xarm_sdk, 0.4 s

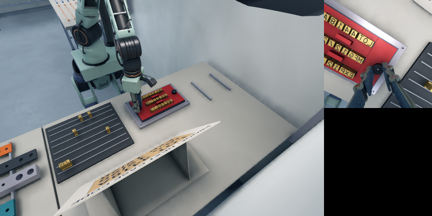R 444 44 50, 1 0 -100, 72 -69 1, 24. Base. Camera 920 -140 618, -54 36 -76, 54 84 1
arm.set_servo_cartesian([443.5, 44.0, 50.2, 179.6, -0.1, 46.3])
arm.set_gripper_position(148)
base.move(0.0, 0.0, 0.0)

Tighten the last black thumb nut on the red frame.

arm.set_servo_cartesian([443.6, 43.9, 49.2, 179.6, -0.1, 45.8])
arm.set_gripper_position(243)
